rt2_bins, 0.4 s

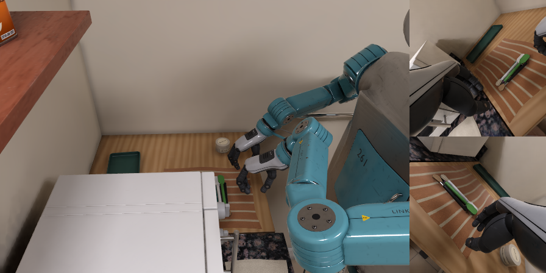R 306 -341 957, 4 0 -100, 100 5 4, 27, tips 15 26 125, 21 67 125, 4 68 126. L 326 -137 1058, 3 0 -100, -98 22 -3, 27, tips 15 -26 125, 21 -68 126, 4 -67 125. Base. Camera 542 472 1704, -10 -79 -60, -99 13 0

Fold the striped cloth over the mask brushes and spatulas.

0 128 129 124 128 130 130 184 128 128 128 128 128 128 128 128 128 129 126 73 128 128 128 186 128 128 128 128 128 128 128 128 128 128 128 128
